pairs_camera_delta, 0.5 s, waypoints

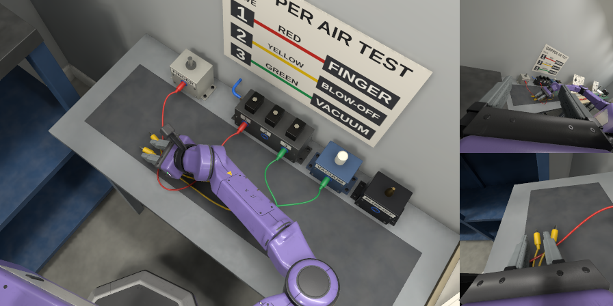R -194 -5 1064, -72 -13 68, 46 -82 34, 30. L -631 -144 758, 93 -32 20, 37 70 -61, 94. Camera 1010, 0 -38 -93

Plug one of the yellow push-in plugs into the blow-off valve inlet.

R: position x=-6 y=+1 z=+12 rotation rx=+0.2 ry=+0.0 rz=+0.1 | L: position x=+0 y=+1 z=-1 rotation rx=+0.0 ry=+0.1 rz=+0.2
